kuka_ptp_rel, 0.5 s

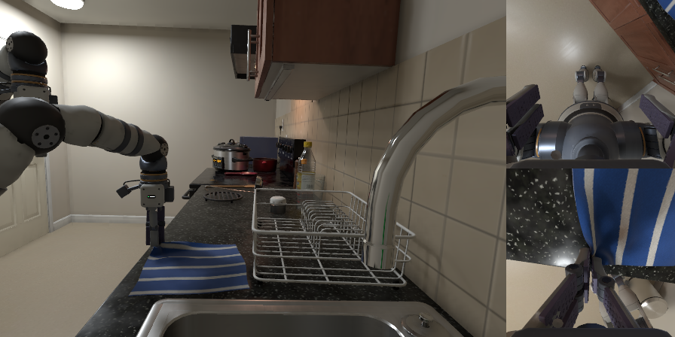R joints 165 7 26 73 -21 -75 59, 491 -149 944, 0 0 -100, -59 -81 0, 2. L joints 170 5 91 66 -37 -115 74, 282 0 1156, 0 0 -100, 0 -100 0, 120. Torso joints 378. Camera 156 -798 1221, 72 68 -13, 69 -73 3

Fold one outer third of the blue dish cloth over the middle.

R: PTP_REL {A1 4.43, A2 18.63, A3 10.71, A4 13.35, A5 -17.34, A6 -4.80, A7 8.19}
R: GRIP(0.0)
L: PTP_REL {A1 -0.13, A2 0.16, A3 -0.04, A4 0.15, A5 -0.05, A6 0.06, A7 -0.06}
